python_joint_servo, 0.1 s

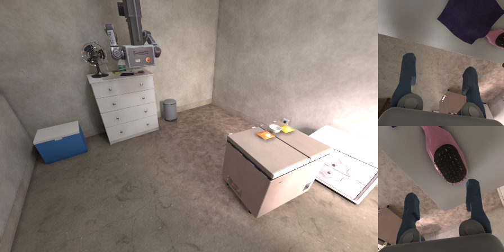R joints 137 -4 22 98 16 -40 -62, 416 -113 1061, -1 0 -100, 94 -33 0, 72. L joints 157 -1 16 96 11 -62 5, 411 148 1202, 0 0 -100, 0 -100 0, 72. Torso joints 580. Base. Camera -1865 546 1457, 72 -46 -51, -54 -84 0
right.servo_j([2.396, -0.063, 0.381, 1.702, 0.278, -0.704, -1.087])
right.gripper.move(0.072)
left.servo_j([2.748, -0.018, 0.277, 1.669, 0.192, -1.080, 0.093])
left.gripper.move(0.072)
torso.move(0.580)
base.move(0.000, 0.000, 0.000)

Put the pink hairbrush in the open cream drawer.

right.servo_j([2.326, -0.113, 0.335, 1.630, 0.216, -0.689, -1.259])
